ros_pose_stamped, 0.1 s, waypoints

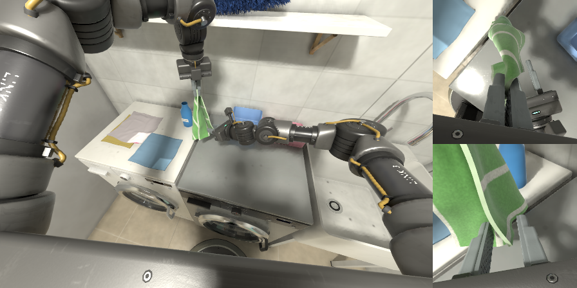R 635 73 458, 56 69 -47, 78 -63 0, 28. L 643 131 642, 9 3 -100, 34 -94 0, 3. Base. Head 5 50. Camera 127 7 948, 64 6 -77, 9 -100 0
right_pose: {position: {x: 0.6347, y: 0.0729, z: 0.4579}, orientation: {x: -0.774, y: -0.369, z: -0.464, w: 0.222}}
right_gripper: {position: 0.0285}
left_pose: {position: {x: 0.6429, y: 0.1305, z: 0.6418}, orientation: {x: -0.984, y: -0.173, z: -0.045, w: 0.007}}
left_gripper: {position: 0.0034}
base: {forward: 0.0000, left: 0.0000, turn_left: 0.000}
head: {pan: 0.089, tilt: 0.871}

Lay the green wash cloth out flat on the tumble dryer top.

right_pose: {position: {x: 0.6339, y: 0.0725, z: 0.4581}, orientation: {x: -0.775, y: -0.366, z: -0.465, w: 0.221}}
right_gripper: {position: 0.0225}
left_pose: {position: {x: 0.6428, y: 0.1301, z: 0.6416}, orientation: {x: -0.984, y: -0.173, z: -0.045, w: 0.007}}
left_gripper: {position: 0.0037}
head: {pan: 0.083, tilt: 0.873}
